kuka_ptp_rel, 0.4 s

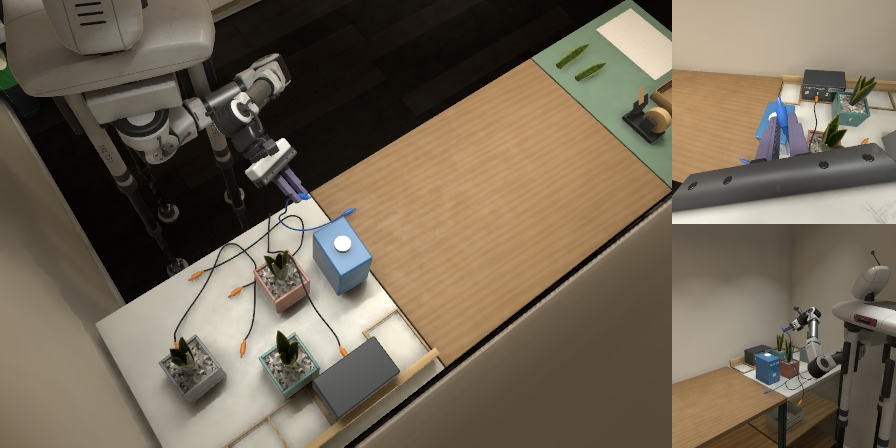R joints -113 86 45 138 106 90 -59, 546 300 362, 70 45 -55, 59 -80 11, 13. Torso joints 662. Base. Camera 1112 162 1465, -39 16 -91, 31 95 4

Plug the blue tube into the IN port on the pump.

PTP_REL {A1 4.31, A2 -5.30, A3 6.56, A4 -8.66, A5 -5.81, A6 -3.96, A7 12.54}
GRIP(0.0)
